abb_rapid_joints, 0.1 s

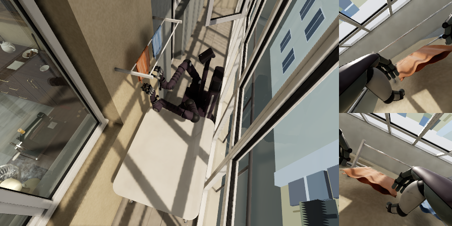R joints -56 37 16 87 -6 -90 -64, 440 301 1257, 76 25 60, -62 -2 79, 40, tips 15 15 139, 21 70 141, 4 69 140, -12 70 136, -27 73 121. L joints -57 -44 -52 114 -54 -61 -4, 440 498 1256, 83 -8 54, 55 -2 -84, 40, tips 15 -15 139, 21 -70 141, 4 -69 140, -12 -70 136, -27 -73 121. Torso joints 212. Camera -69 1380 2304, 17 -54 -83, -95 -30 0
T_ROB_R: MoveAbsJ [-55.6,37.0,15.8,87.4,-6.0,-89.7,-64.4], vmax, fine, tool0;
T_ROB_R: g_MoveTo 40.0;
T_ROB_R: Set_thumb [15.2,14.6,139.4];
T_ROB_R: Set_index [21.0,69.7,140.6];
T_ROB_R: Set_middle [4.0,69.5,140.1];
T_ROB_R: Set_ring [-12.5,70.3,136.0];
T_ROB_R: Set_little [-27.3,72.8,120.7];
T_ROB_L: MoveAbsJ [-56.9,-44.5,-51.5,114.2,-53.9,-60.5,-4.0], vmax, fine, tool0;
T_ROB_L: g_MoveTo 39.9;
T_ROB_L: Set_thumb [14.7,-14.6,139.4];
T_ROB_L: Set_index [21.0,-69.5,140.6];
T_ROB_L: Set_middle [4.1,-69.3,140.0];
T_ROB_L: Set_ring [-12.4,-70.3,136.0];
T_ROB_L: Set_little [-27.3,-72.8,120.7];
Set_torso [212.2];

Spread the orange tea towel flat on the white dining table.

T_ROB_R: MoveAbsJ [-55.6,37.0,15.8,87.4,-6.0,-89.6,-64.4], vmax, fine, tool0;
T_ROB_R: g_MoveTo 40.2;
T_ROB_R: Set_thumb [15.3,14.3,139.4];
T_ROB_R: Set_index [21.0,69.8,140.7];
T_ROB_R: Set_middle [4.0,69.6,140.1];
T_ROB_R: Set_ring [-12.5,69.7,136.0];
T_ROB_R: Set_little [-27.3,72.4,120.6];
T_ROB_L: g_MoveTo 40.0;
T_ROB_L: Set_thumb [14.7,-14.3,139.4];
T_ROB_L: Set_index [21.0,-69.7,140.7];
T_ROB_L: Set_middle [4.1,-69.5,140.1];
T_ROB_L: Set_ring [-12.5,-69.7,136.0];
T_ROB_L: Set_little [-27.3,-72.4,120.6];
